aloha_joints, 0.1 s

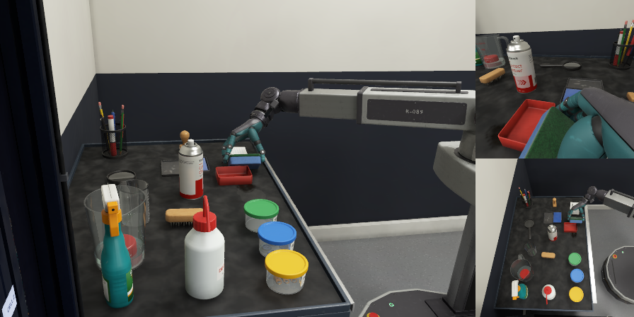R joints 36 84 161 53 -74 -30, 682 -240 44, 3 65 -76, 100 -5 0, 93, tips 15 -10 122, 21 104 119, 4 105 123, -12 106 119, -28 102 98. Torso joints 580. Camera 935 990 565, -17 -91 -38, -98 18 3
[0.632, 1.471, 0.161, 0.922, -1.296, -0.521, 1.00, 0.015, -0.010, 0.122, 0.021, 0.104, 0.119, 0.004, 0.105, 0.123, -0.012, 0.106, 0.119, -0.028, 0.102, 0.098, 0.580]

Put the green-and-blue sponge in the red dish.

[0.631, 1.471, 0.162, 0.919, -1.294, -0.522, 1.00, 0.015, -0.011, 0.122, 0.021, 0.104, 0.119, 0.004, 0.106, 0.123, -0.012, 0.106, 0.119, -0.028, 0.102, 0.098, 0.580]
